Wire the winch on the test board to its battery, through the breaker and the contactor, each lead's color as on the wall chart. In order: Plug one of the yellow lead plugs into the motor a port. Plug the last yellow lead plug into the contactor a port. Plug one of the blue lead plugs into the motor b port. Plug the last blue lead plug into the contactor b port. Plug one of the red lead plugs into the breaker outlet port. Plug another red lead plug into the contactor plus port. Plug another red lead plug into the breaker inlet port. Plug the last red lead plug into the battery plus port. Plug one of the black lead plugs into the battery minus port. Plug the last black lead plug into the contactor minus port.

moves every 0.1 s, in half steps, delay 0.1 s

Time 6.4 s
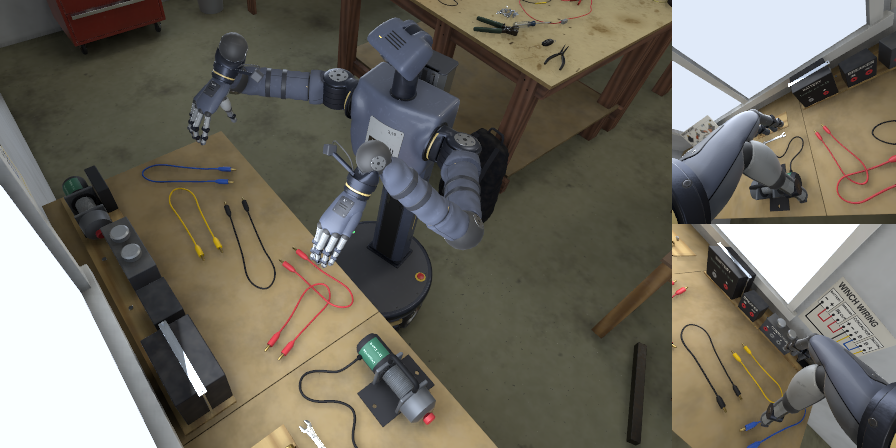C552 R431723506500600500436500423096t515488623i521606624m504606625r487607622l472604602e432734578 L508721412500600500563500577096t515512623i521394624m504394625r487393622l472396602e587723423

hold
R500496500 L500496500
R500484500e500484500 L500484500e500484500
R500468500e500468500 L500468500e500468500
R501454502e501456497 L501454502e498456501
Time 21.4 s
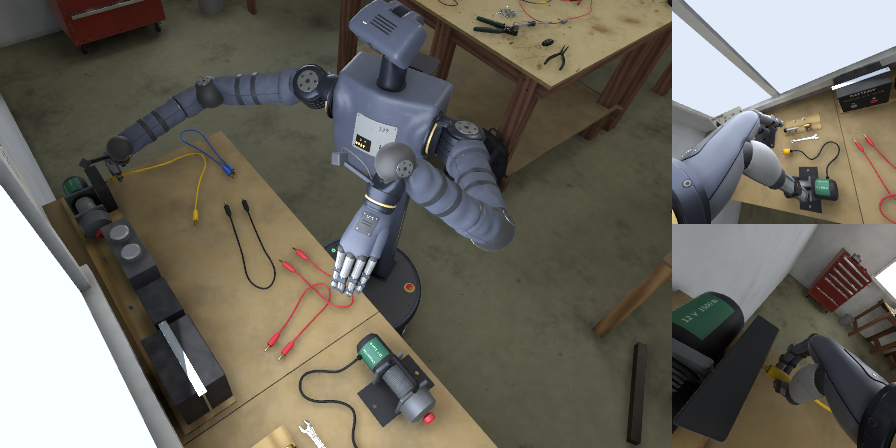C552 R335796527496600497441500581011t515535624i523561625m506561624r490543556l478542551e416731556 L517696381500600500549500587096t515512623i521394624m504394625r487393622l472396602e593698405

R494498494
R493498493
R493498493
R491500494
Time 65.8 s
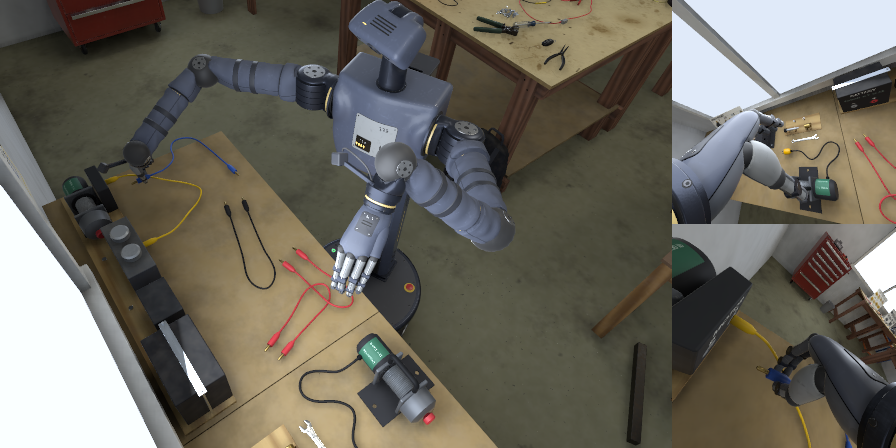C552 R356795526505600504451499587011t515531624i524556625m506558625r490543556l478542551e414714559 L517696381500600500549500587096t515512623i521394624m504394625r487393622l472396602e592698405

hold
hold
hold
R495500496
R488502491498500501500
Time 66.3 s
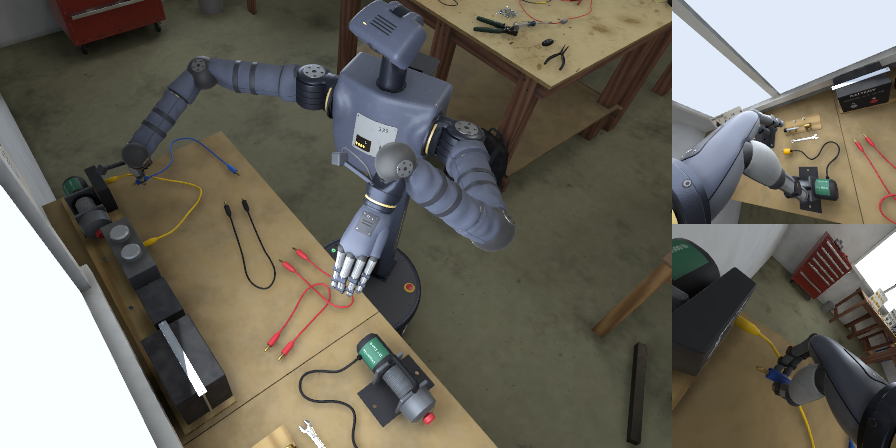C552 R355796525504600504451499587011t515531624i524556625m506558625r490543556l478542551e414714557 L517696381500600500549500587096t515512623i521394624m504394625r487393622l472396602e592698405

R481502484498498504500
R475502478498498504500
R474500476498498504500
R474500476498498504500
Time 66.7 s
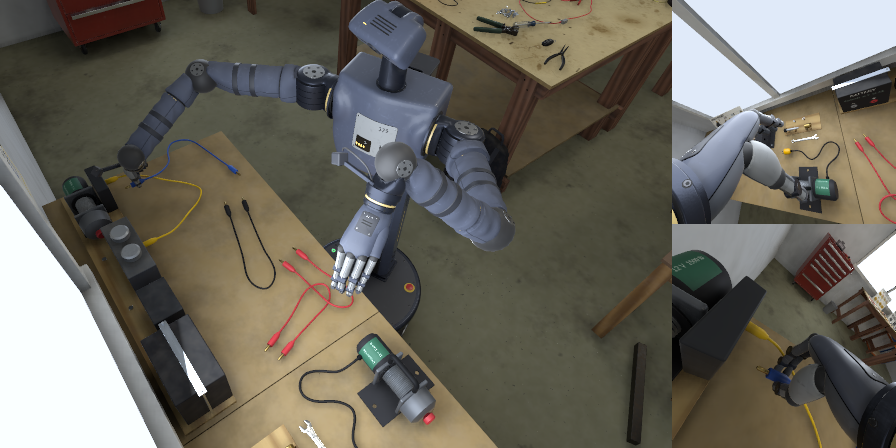C552 R351796522503600502451499587011t515531624i524556625m506558625r490543556l478542551e413715552 L517696381500600500549500587096t515512623i521394624m504394625r487393622l472396602e592698405

R475500478
R476498480
R482498486
R489500493
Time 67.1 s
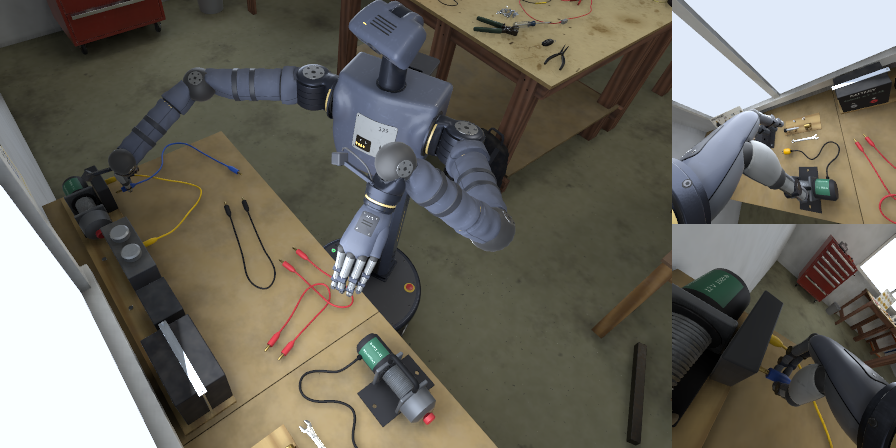C552 R345796517501600501450500587011t515531624i524556625m506558625r490543556l478542551e413716544 L517696381500600500549500587096t515512623i521394624m504394625r487393622l472396602e592698405

hold
hold
R500498500
hold
hold
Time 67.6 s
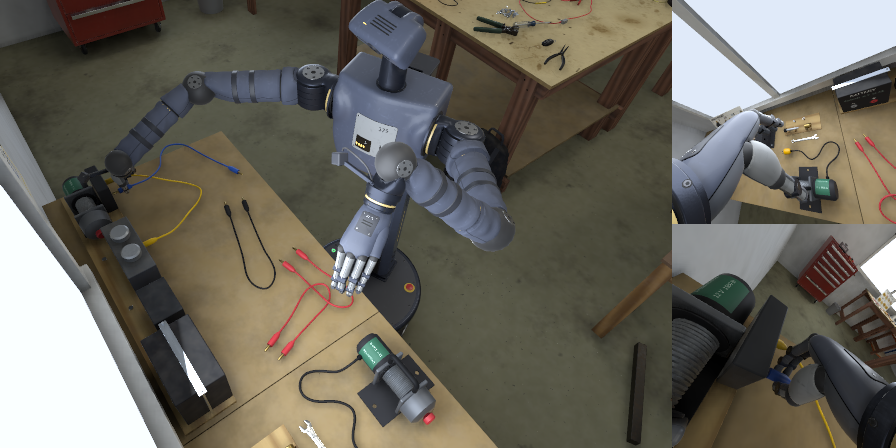C552 R343796516501600501450499587011t515531624i524556625m506558625r490543556l478542551e413717542 L517696381500600500549500587096t515512623i521394624m504394625r487393622l472396602e592698405

hold
R499498498
R497498495
R494500494
R493500493
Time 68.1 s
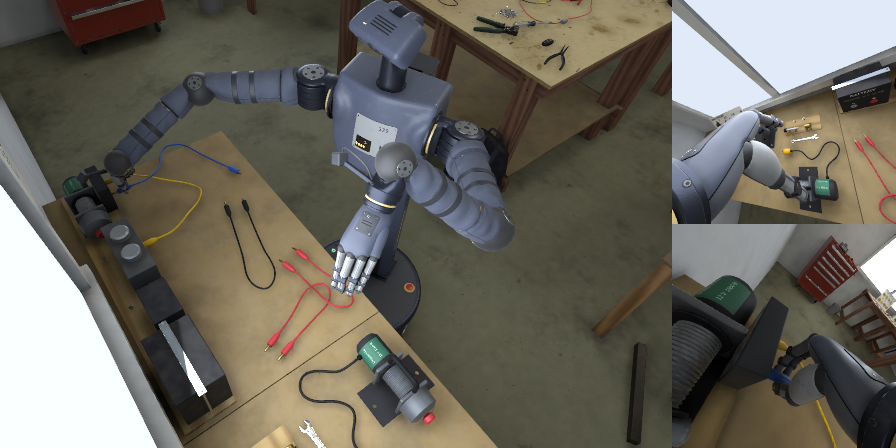C552 R343796515501600501450499587011t515531624i524556625m506558625r490543556l478542551e413717541 L517696381500600500549500587096t515512623i521394624m504394625r487393622l472396602e592698405

R494500494
R495500496
hold
hold
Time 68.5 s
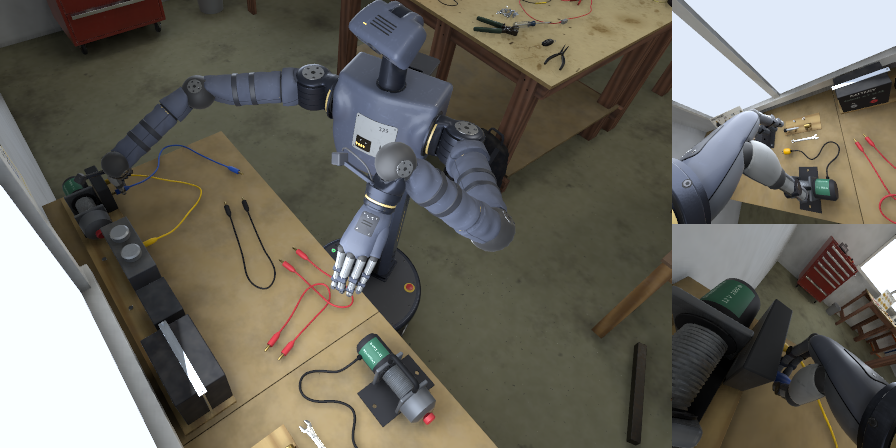C552 R341796514501600501450499587011t515531624i524556625m506558625r490543556l478542551e413718539 L517696381500600500549500587096t515512623i521394624m504394625r487393622l472396602e592698405

hold
R498500497t502518495i498490497m500491496
R496500498498500501500t504528489i497486494m500487493
R495500496497500499500t505531487i496484493m499485492
R491500494495500496500t505532486i496482492m499484491
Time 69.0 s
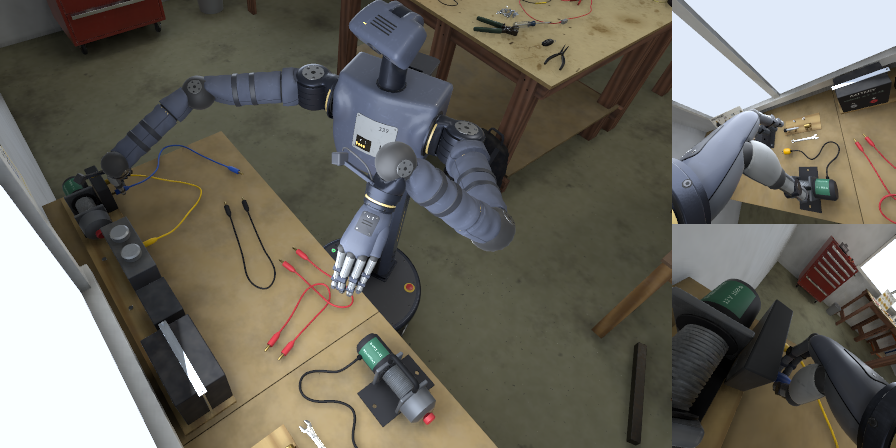C552 R341796514501600501450500587011t514532624i524556625m507558625r490543556l478542551e413718539 L517696381500600500549500587096t515512623i521394624m504394625r487393622l472396602e592698405

R489500493491500494500
R490502495490500495500
R493500493496498498500
R494498490502498503500
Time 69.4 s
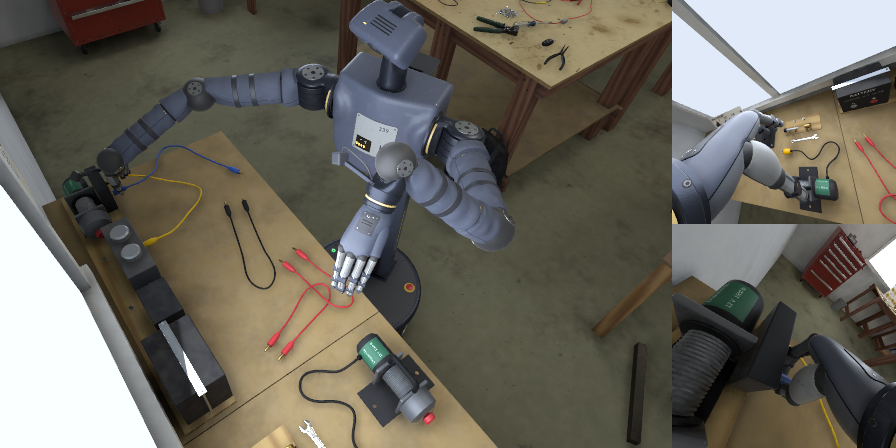C552 R340796514505600496450506587010t514532624i525555625m510558624r490543556l478542551e413719537 L517696381500600500549500587096t515512623i521394624m504394625r487393622l472396602e592698405

R493500488509500506500
R492498486510500508500t507533486i495484493m495484492
R490498485511500510500
R490500485511498510500
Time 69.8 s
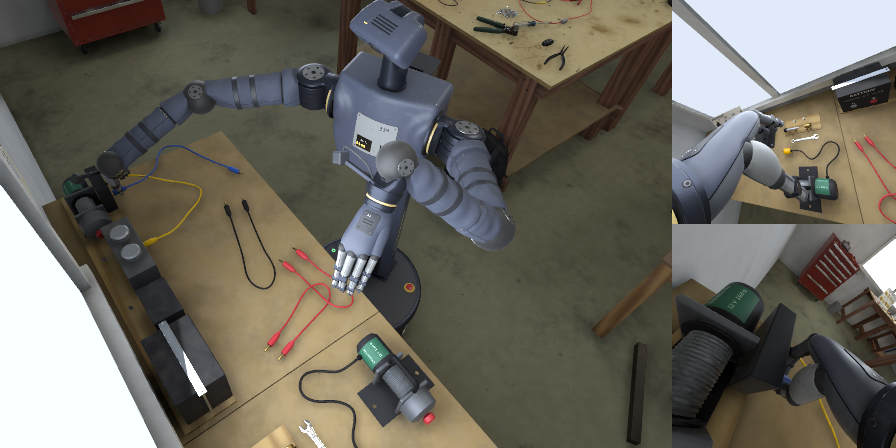C552 R339796514502600501450500587010t512532624i524555625m510558624r490543556l478542551e413720534 L518696382500600500549500587096t515512623i521394624m504394625r487393622l472396602e592698405

R490500487503498505500t511533486
R491500489494500499500
R490502492492500495500
R491502494493498497500
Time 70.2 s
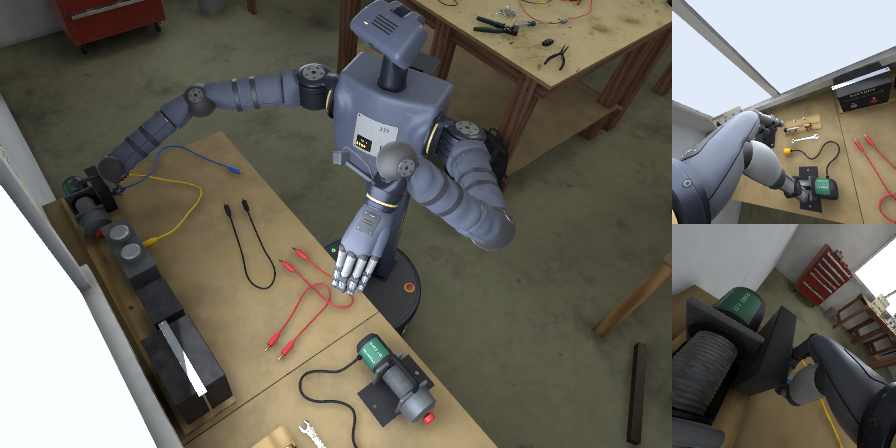C552 R338796512499600504450496587010t512532624i520556625m507558625r490543556l478542551e414721532 L518696381500600500549500587096t515512623i521394624m504394625r487393622l472396602e592698405

R493500493496500498500
R496500493497500499500
hold
hold
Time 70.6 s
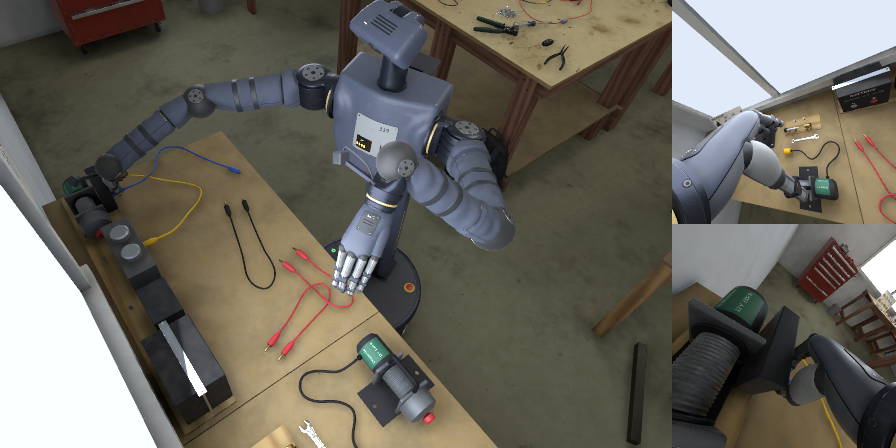C552 R338796512501600501450499587010t512532624i520556625m507558625r490543556l478542551e414721532 L518696381500600500549500587096t515512623i521394624m504394625r487393622l472396602e592698405

R497500495
R499500498
R502500499
R504500502
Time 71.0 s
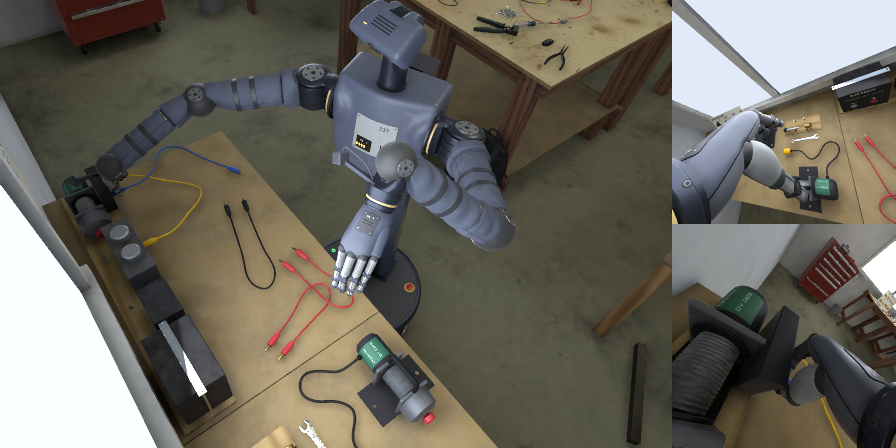C552 R338796512501600501450500586010t513532624i520556625m507557625r490543556l478542551e414720533 L517696381500600500549500587096t515512623i521394624m504394625r487393622l472396602e592698405

R504500502
R505500504
hold
R504500502
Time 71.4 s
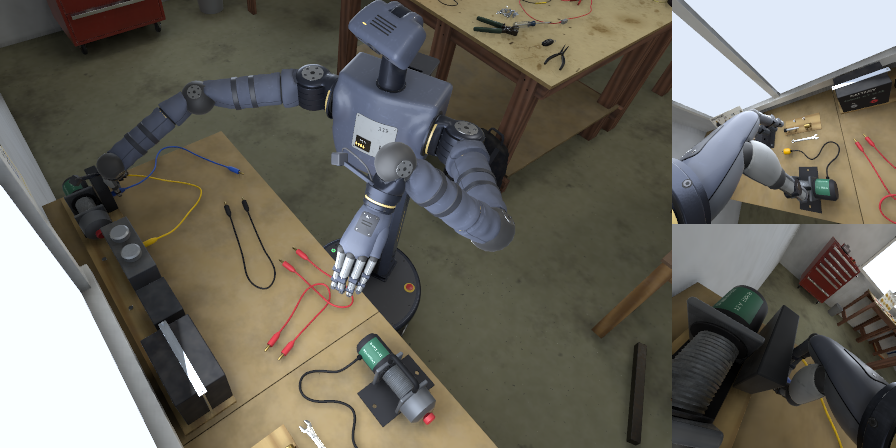C552 R338796512500600500449500586010t514532625i521556625m507557625r490543556l478542551e413719535 L517696381500600500549500587096t515512623i521394624m504394625r487393622l472396602e593698405

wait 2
Rt504518494i500491496m499492496
Rt500501500i500499500m500499500
Rt500499500i500502500m500501500
Rt500497500i499503500m500503500
Rt500497500i499503500m500503500
Rt500494500i500509500m500508500r500499502l500499501
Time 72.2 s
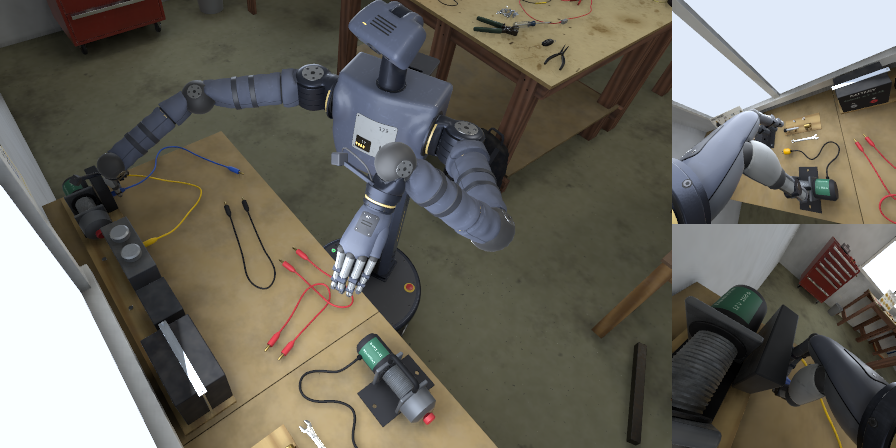C552 R339796512501600501450500586015t514529625i521559626m507560625r490543556l478542551e413719535 L517696381500600500549500587096t515512623i521394624m504394625r487393622l472396602e592698405

Rt501493500i501511500m500510500r500500504l501497503
Rt501496500i502509500r500499504l500499504
Rm499504500r500497504l500499503
Ri502501500r500498504l500501504
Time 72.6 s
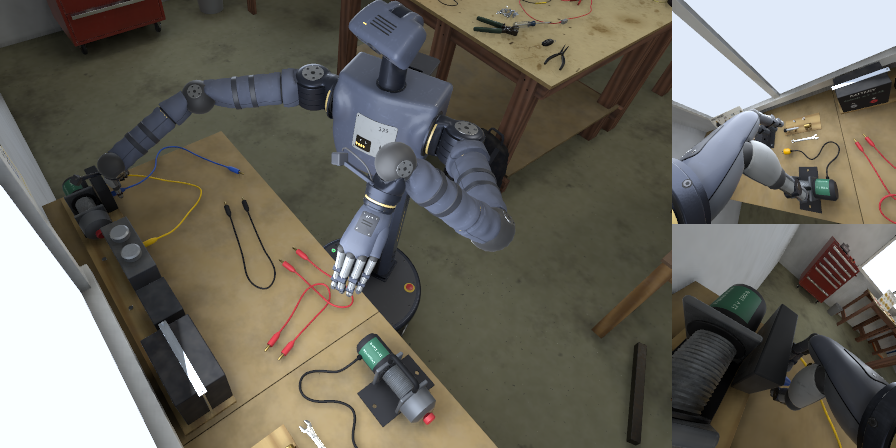C552 R339796513501600501450500586032t515523625i522569626m507569625r490542559l478540554e413719535 L517696381500600500549500587096t515512623i521394624m504394625r487393622l472396602e592698405

Rr500499505
hold
Rl500500501
Rl501499502
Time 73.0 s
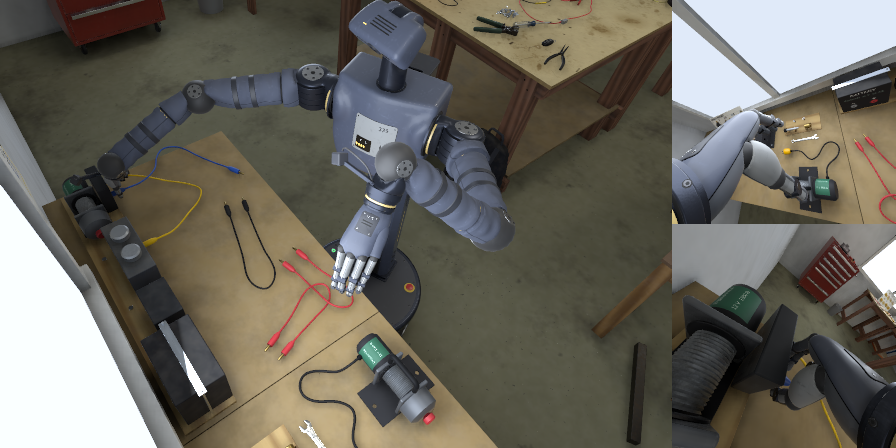C552 R339796513501600501450500586033t515523625i523570626m506571625r490540565l478540558e413719535 L517696381500600500549500587096t515512623i521394624m504394625r487393622l472396602e592698405

R502496499r500500501
R503488501
R502478503
R500468504
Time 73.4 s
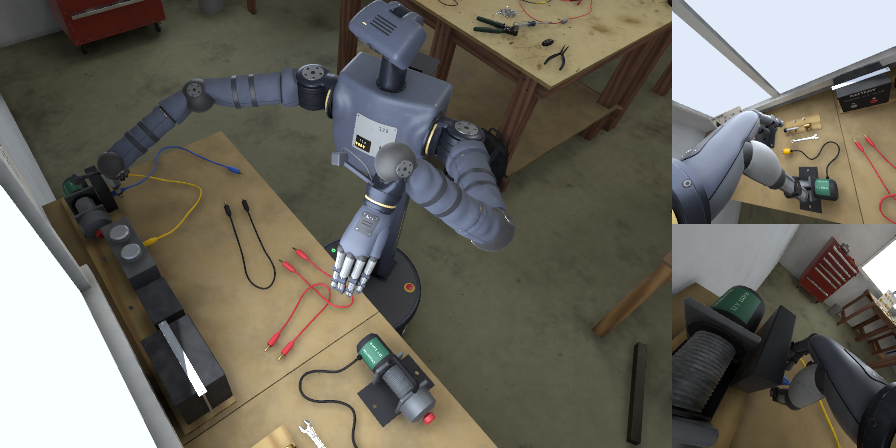C552 R339794513501600501450500586033t515523625i523570626m506571625r490540566l479539559e413719536 L517696381500600500549500587096t515512623i521394624m504394625r487393622l472396602e592698405

R502464503e497474511
R508464505
R508470505
R507482503
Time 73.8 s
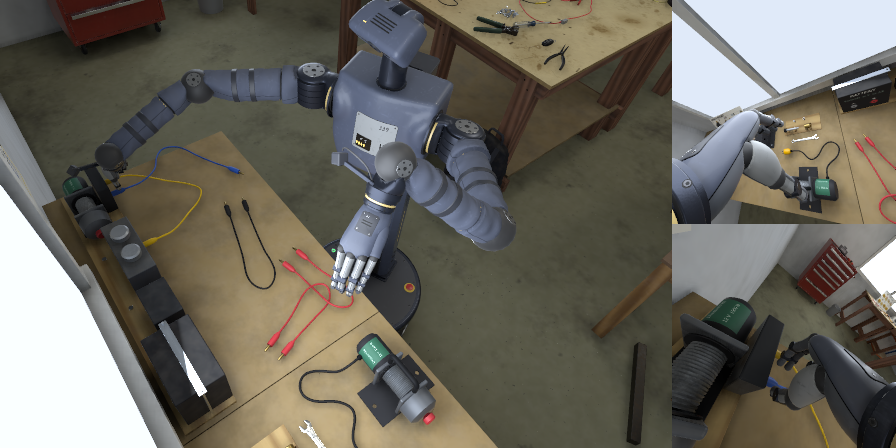C552 R340787514501600501450500586033t515523625i523570626m506571625r490540566l479539559e413713539 L517696381500600500549500587096t515512623i521394624m504394625r487393622l472396602e593697405

R503490501
hold
hold
hold
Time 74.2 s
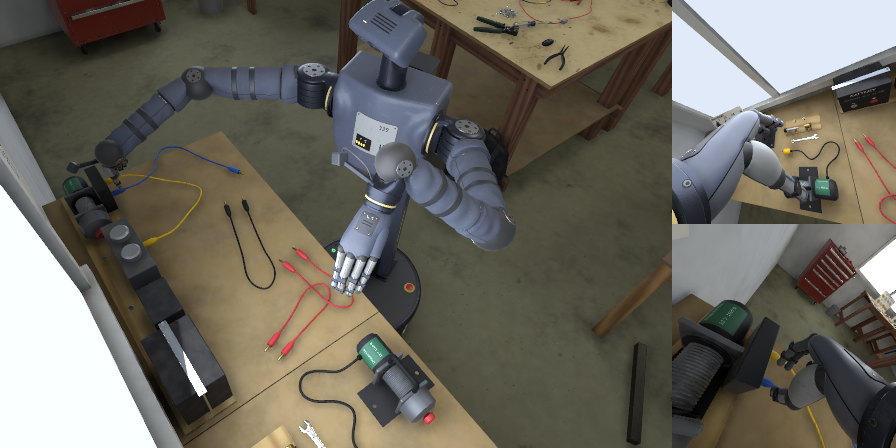C552 R340785514501600501450500586033t515523625i523570626m506571625r490540566l479539559e413712541 L517696381500600500549500587096t515512623i521394624m504394625r487393622l472396602e593697405

hold
R507498503500498500500
R511496507500494500500
R518494510500488500500
R526490515500482500500
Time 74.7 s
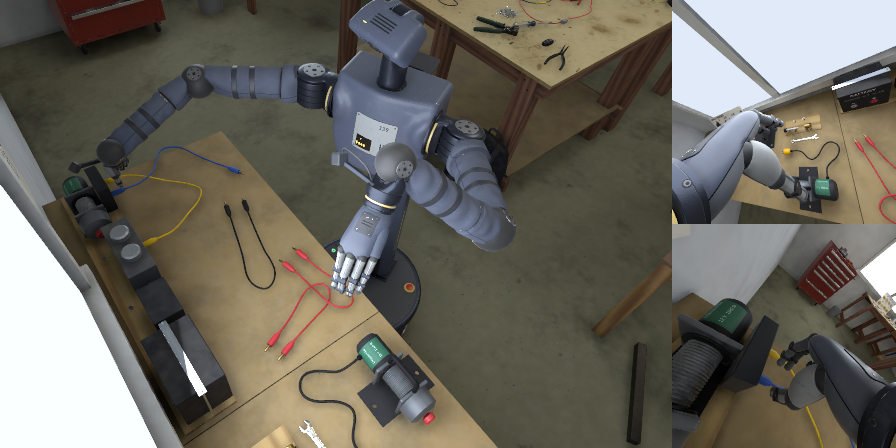C552 R342785514501600501448500585033t515523625i523570626m506571625r490540566l479539559e413711544 L517696381500600500549500587096t515512623i521394624m504394625r487393622l472396602e593697405

R533486519500476500500
R540484522498472501500
R544486522497470499500
R546486521499470498500
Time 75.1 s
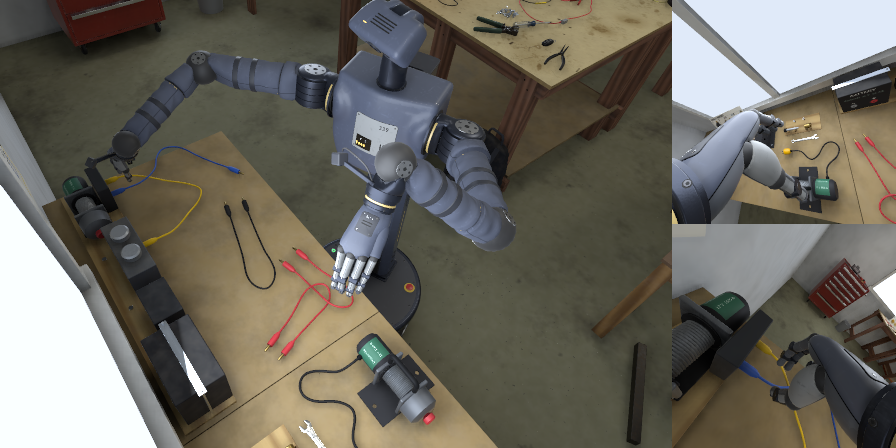C552 R349782518500600501434499575033t515523625i523570626m506571625r490540566l479539559e415710560 L517696381500600500549500587096t515512623i521394624m504394625r487393622l472396602e593697405

R545488519500468500500
R545492519498468501500
R546494521497468499500
R546496521497468499500e536528569
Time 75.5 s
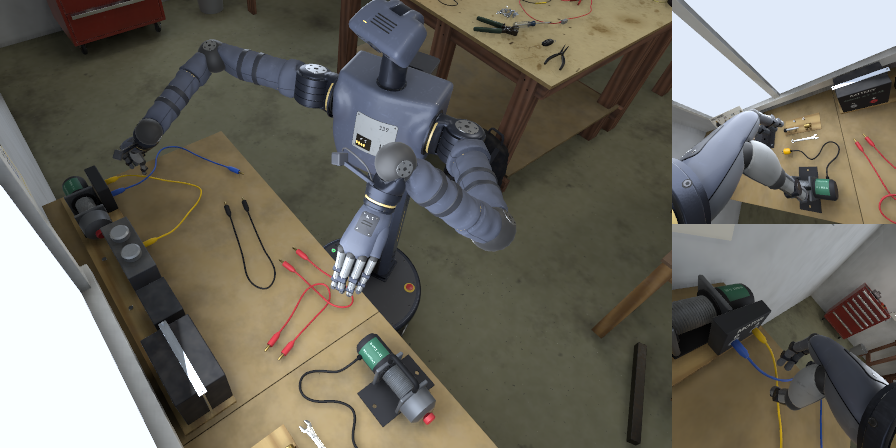C552 R359779522499600500418500557033t515523625i523570626m506571625r490540566l479539559e420712577 L517696381500600500549500587096t515512623i521394624m504394625r487393622l472396602e593697405

R548498520498468501500
R548498520500468500500
R548498520499468498500e545524557
R547500518497468499500
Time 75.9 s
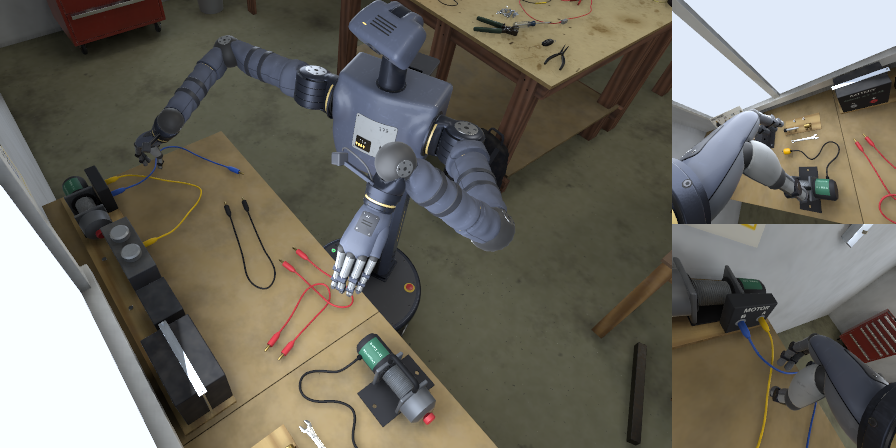C552 R369778527499600499406500534033t515523625i523570626m506571625r490540566l479539559e429717591 L517696381500600500549500587096t515512623i521394624m504394625r487393622l472396602e592698405

R544498517498468501500
R543500520498468501500
R544500522497468499500e556516548
R544498522499468498500
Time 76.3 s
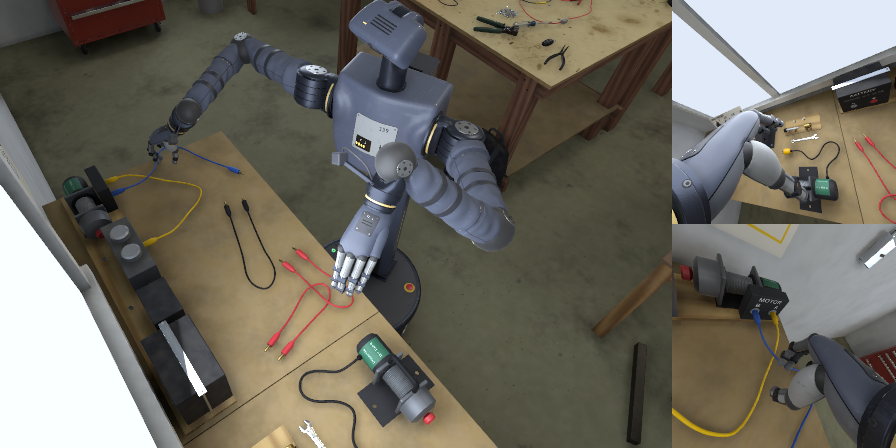C552 R379778531499600497401499510033t515523625i523570626m506571625r490540566l479539559e440722603 L517696381500600500549500587096t515512623i521394624m504394625r487393622l472396602e592698405

R544500522500468500500
R546506521499468498500e559508538
R544508522499468498500
R543510520499468498500
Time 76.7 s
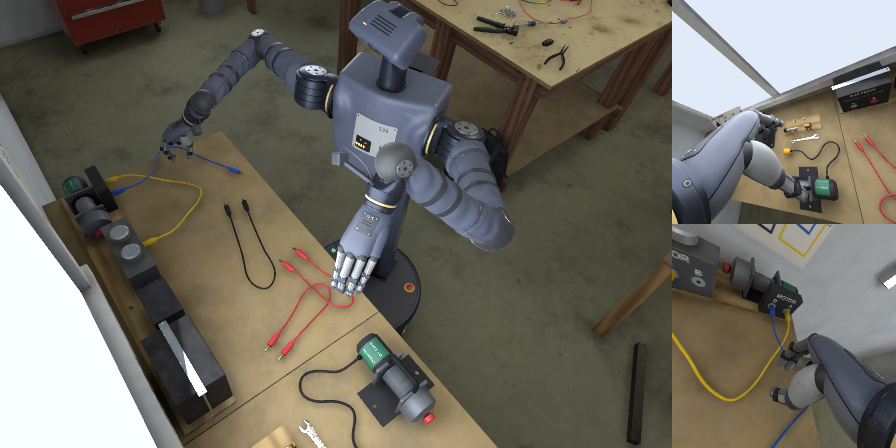C552 R389779536500600497401500485033t515523625i523570626m506571625r490540566l479539559e453724612 L517696381500600500549500587096t515512623i521394624m504394625r487393622l472396602e592698405

R542512521500468500500e556494529
R542516521500468500500
R543520520499468498500
R542522518497468499500e538466516
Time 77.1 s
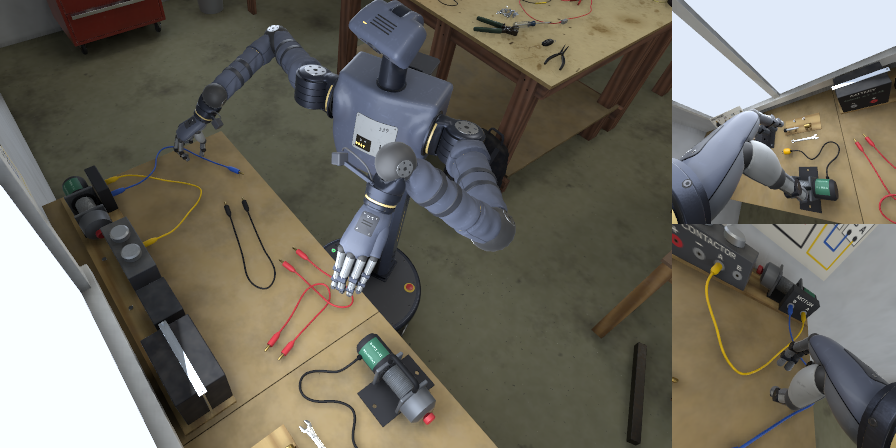C552 R399781540501600497408500461033t515523625i523570626m506571625r490540566l479539559e465722619 L517696381500600500549500587096t515512623i521394624m504394625r487393622l472396602e593698405

R543526516497466499500e525448510
R543528513499466498500e513434506
R543530516500468500500e502426499
R541530517500470500500e489422490
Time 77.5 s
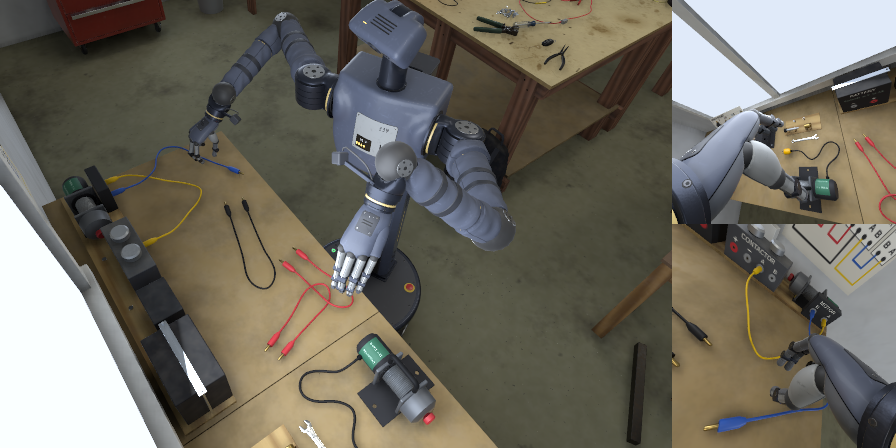C552 R409787544503600497421500439033t515523625i523570626m506571625r490540566l479539559e471712621 L517696381500600500549500587096t515512623i521394624m504394625r487393622l472396602e593697405

R540526515499470498500e472414477
R537524517499472498500e451400462
R535526518500474500500
R534530517500474500500
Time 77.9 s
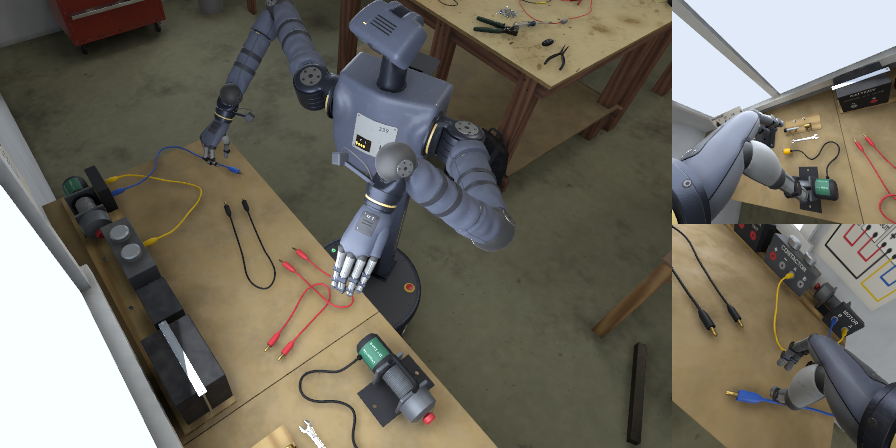C552 R418793548503600497437500422033t515523625i523570626m506571625r490540566l479539559e465692617 L517696381500600500549500587096t515512623i521394624m504394625r487393622l472396602e593698405

R530528514499478498500e427446435
R524524511499482498500
R517516508499486498500e481498484
R513510506500490500500
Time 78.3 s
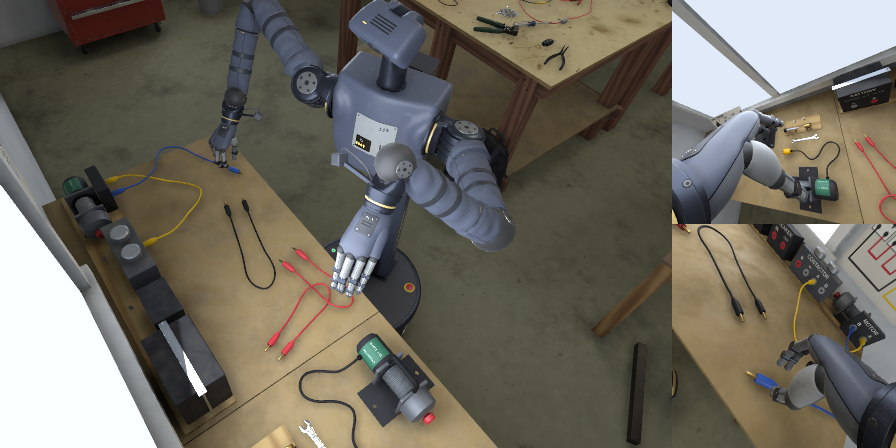C552 R424799551504600498451500413033t515523625i523570626m506571625r490540566l479539559e451681605 L517696381500600500549500587096t515512623i521394624m504394625r487393622l472396602e593698405

R509506504500494500500
hold
hold
hold
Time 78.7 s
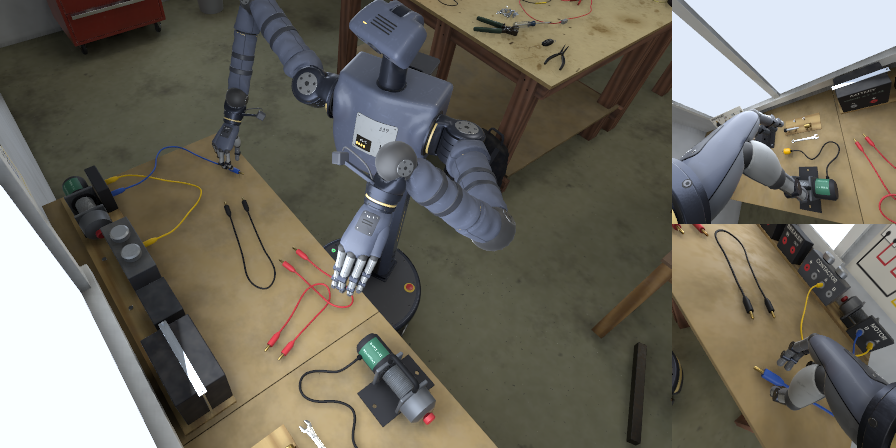C552 R426800552504600498456500410033t515523625i523570626m506571625r490540566l479539559e450681604 L517696381500600500549500587096t515512623i521394624m504394625r487393622l472396602e592698405

hold
R498504501
R498510501e501516509
R496516498
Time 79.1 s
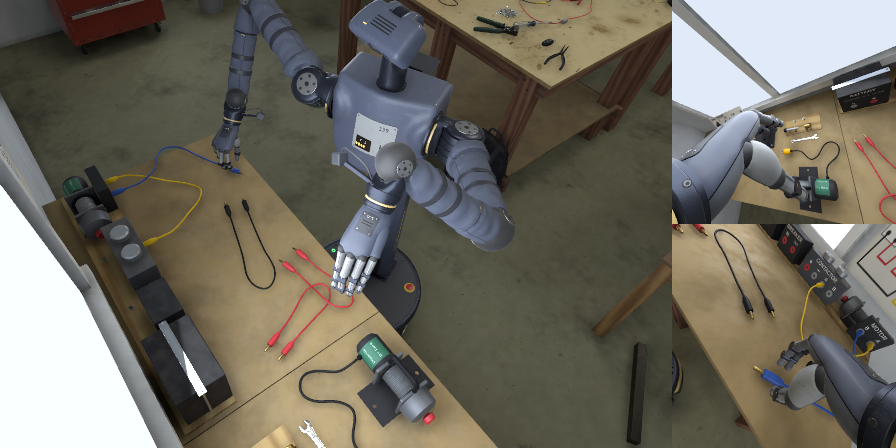C552 R426801552505600498456500410033t515523625i523570626m506571625r490540566l479539559e450681604 L517696381500600500549500587096t515512623i521394624m504394625r487393622l472396602e592698405

R498520497499502498500
R499522498e501530513
R500522500500500500500
R500516500
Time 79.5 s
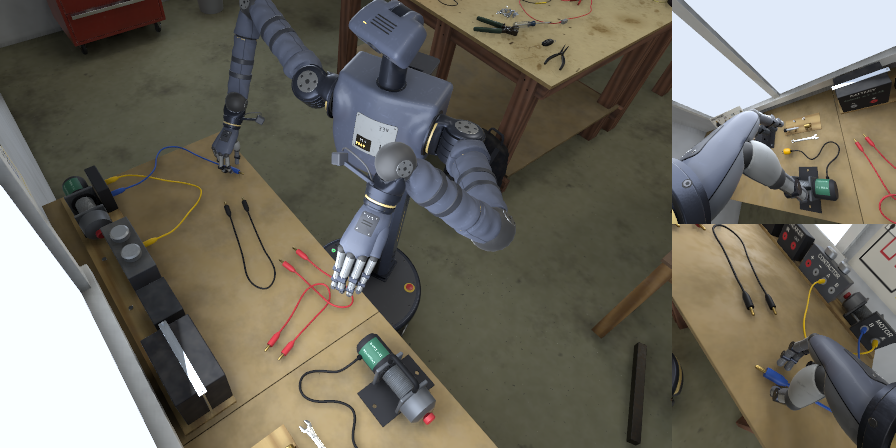C552 R425805551505600497455500411033t515523625i523570626m506571625r490540566l479539559e450687607 L517696381500600500549500587096t515512623i521394624m504394625r487393622l472396602e593698405

R498510501
hold
hold
hold
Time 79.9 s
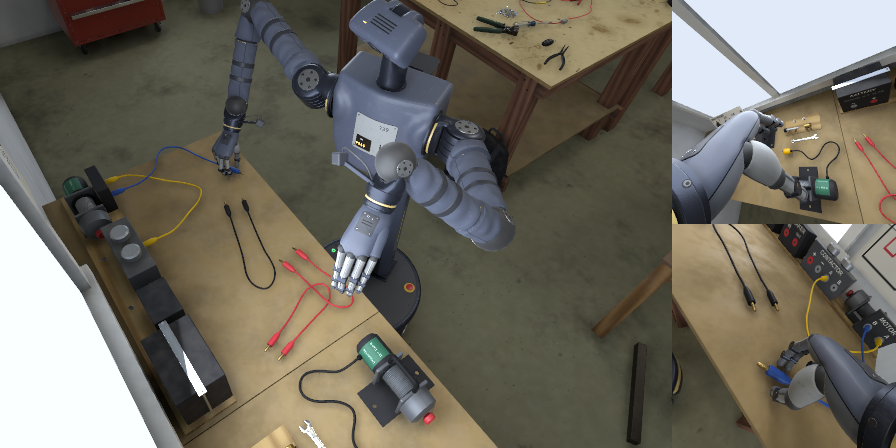C552 R425808551505600497455500411033t515523625i523570626m506571625r490540566l479539559e450690608 L517696381500600500549500587096t515512623i521394624m504394625r487393622l472396602e593698405

hold
Rt500507500i500494500m500496501
hold
Rt500507500i500494500m500495500
Rt500506500i500494500m500494500
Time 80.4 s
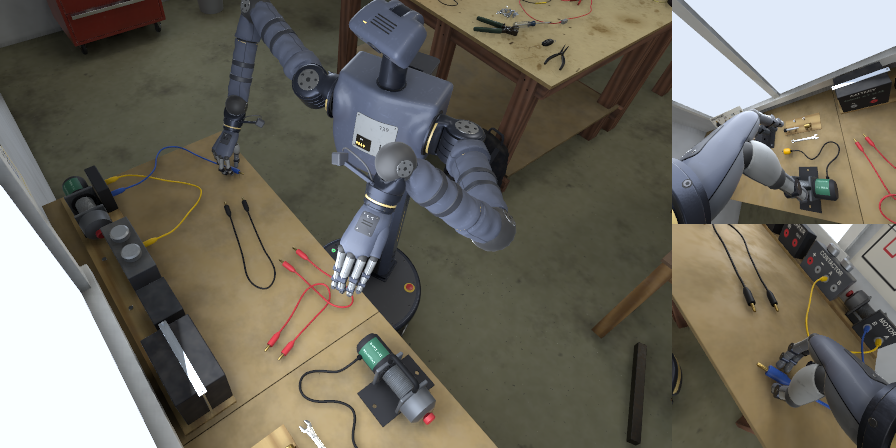C552 R425807551505600497455500411023t515529625i524565626m506567626r490540566l479539559e450690608 L517696381500600500549500587096t515512623i521394624m504394625r487393622l472396602e593698405

Rt500506500i500494500m500494500
Rt500506500i500494500m500494500
Rt500501499i500498499m500494499
Rt500505498i500496499m500498499
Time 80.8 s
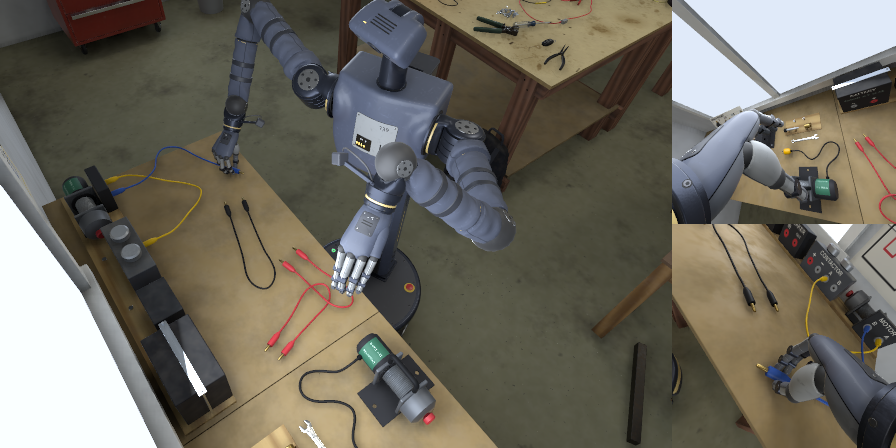C552 R425807551505600497455500411013t515533626i524560626m506561626r490540566l479539559e450690608 L517696381500600500549500587096t515512623i521394624m504394625r487393622l472396602e593698405

Rt501512496i499494498m500496498r500500498l500500499
Rt502518494i499492497m499495497r500500497l500500497
Rt502519494i498491497m499493497
Rr500500497l501500497
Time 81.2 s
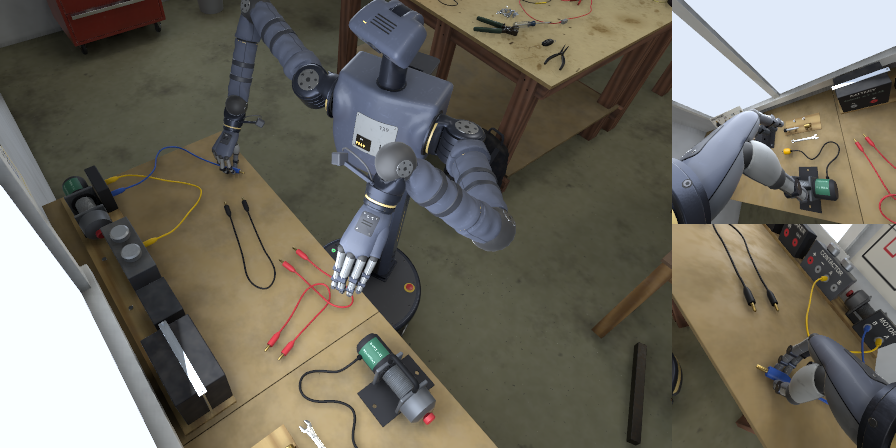C552 R425808551505600497455500411011t515534624i524559626m506561625r490540564l479540557e450690608 L517696381500600500549500587096t515512623i521394624m504394625r487393622l472396602e593698405

Rr500500497
Rl500500498
Rr500500497l500500498
hold
Ri498490497r500500497l500501498
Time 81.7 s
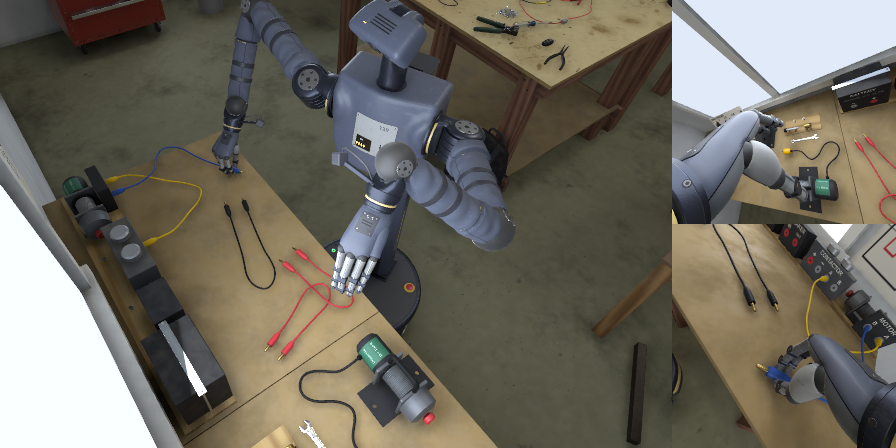C552 R425808551505600497455500411011t514534624i524560626m506561625r491540560l479540554e450690608 L517696381500600500549500587096t515512623i521394624m504394625r487393622l472396602e593698405

hold
hold
R499494498r499501499l500501498e509500506
R498484497500502500500
R495472496500506500500
